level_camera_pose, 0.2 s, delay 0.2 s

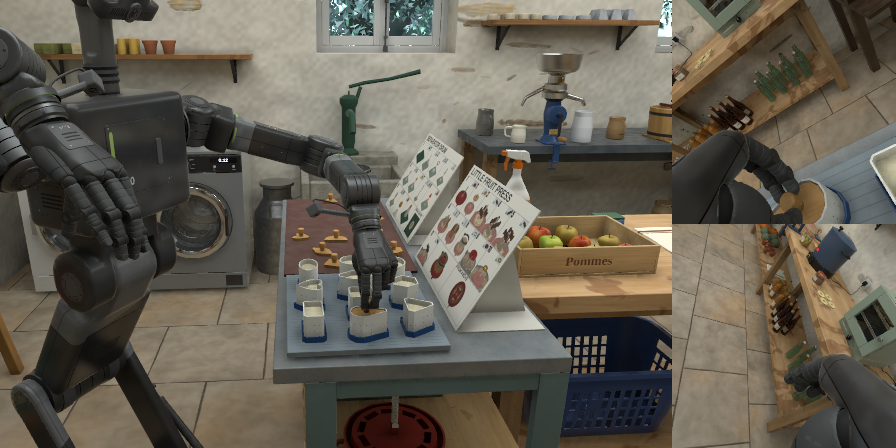R -278 225 627, 0 100 0, 89 0 -45, 96, tips 15 -12 123, 21 106 124, 4 106 125, -13 107 122, -28 104 102. L 61 493 1000, 1 100 -2, -23 2 97, 10, tips 15 -34 124, 24 -59 125, 7 -60 125, -10 -43 55, -22 -42 50. Base. Camera 587, 0 32 95, 100 0 0
R431556407500600500589500455096t500500500i500500500m500500500r500500500l500500500 L515623500501600498477502597010t500500500i500500500m500500500r500500500l500500500 B500500500

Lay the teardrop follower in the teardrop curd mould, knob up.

R430556407 L515623500501600498477502597017t500503500i500497500m500496500
